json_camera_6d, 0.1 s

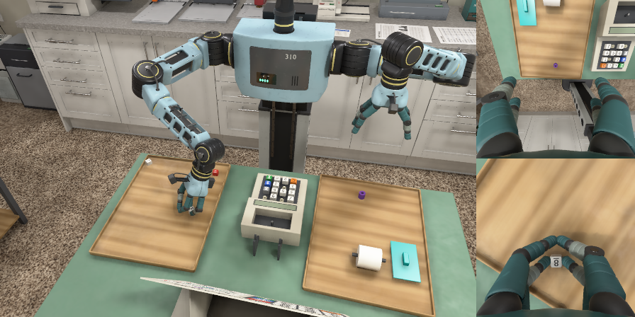R -161 154 1163, -37 79 49, -35 -61 72, 0, tips 19 -4 131, 19 8 131, -19 17 131, -19 -15 131. L 381 -81 998, 4 75 66, -97 -13 20, 112, tips 19 66 131, 19 -66 131, -19 -66 131, -19 66 131. Base. Camera 909, -4 -75 -66
{"right": {"position": [-0.161, 0.154, 1.163], "rotation": [-0.863, -0.092, -0.496, -0.347, -0.607, 0.715], "gripper": 0.000, "thumb": [0.019, -0.004, 0.131], "index": [0.019, 0.008, 0.131], "middle": [-0.019, 0.017, 0.131], "ring": [-0.019, -0.015, 0.131]}, "left": {"position": [0.381, -0.081, 0.998], "rotation": [-0.240, 0.647, -0.724, -0.970, -0.131, 0.204], "gripper": 0.112, "thumb": [0.019, 0.066, 0.131], "index": [0.019, -0.066, 0.131], "middle": [-0.019, -0.066, 0.131], "ring": [-0.019, 0.066, 0.131]}, "base": [0.000, 0.000, 0.000]}

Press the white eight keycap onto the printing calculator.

{"right": {"position": [-0.162, 0.143, 1.154], "rotation": [-0.876, -0.110, -0.469, -0.309, -0.618, 0.723], "gripper": 0.000, "thumb": [0.019, -0.001, 0.130], "index": [0.019, 0.003, 0.129], "middle": [-0.019, 0.012, 0.129], "ring": [-0.019, -0.010, 0.129]}, "left": {"position": [0.381, -0.081, 0.998], "rotation": [-0.240, 0.647, -0.724, -0.970, -0.131, 0.204], "gripper": 0.112, "thumb": [0.019, 0.066, 0.131], "index": [0.019, -0.066, 0.131], "middle": [-0.019, -0.066, 0.131], "ring": [-0.019, 0.066, 0.131]}, "base": [0.000, 0.000, 0.000]}
